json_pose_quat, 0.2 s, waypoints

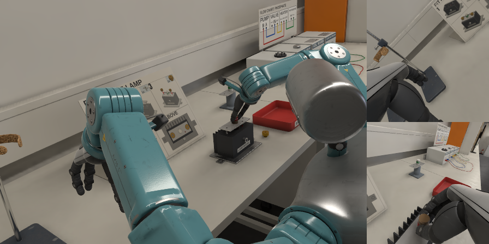R 566 -237 130, 49 9 -87, 18 -98 0, 14, tips 15 32 124, 23 61 125, 6 61 125. L 429 398 232, 0 0 -100, -100 0 0, 96, tips 15 12 123, 21 -106 124, 4 -106 125. Base. Camera -86 704 603, 64 -67 -39, -75 -65 -10
{"right": {"position": [0.566, -0.237, 0.130], "rotation": [0.022, -0.962, -0.088, -0.257], "gripper": 0.014, "thumb": [0.015, 0.032, 0.124], "index": [0.023, 0.061, 0.125], "middle": [0.006, 0.061, 0.125]}, "left": {"position": [0.429, 0.398, 0.232], "rotation": [0.000, -0.707, 0.707, 0.000], "gripper": 0.096, "thumb": [0.015, 0.012, 0.123], "index": [0.021, -0.106, 0.124], "middle": [0.004, -0.106, 0.125]}, "base": [0.000, 0.000, 0.000]}

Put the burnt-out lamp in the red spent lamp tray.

{"right": {"position": [0.566, -0.237, 0.159], "gripper": 0.000, "thumb": [0.017, 0.050, 0.118], "index": [0.022, 0.052, 0.122], "middle": [0.005, 0.053, 0.122]}}
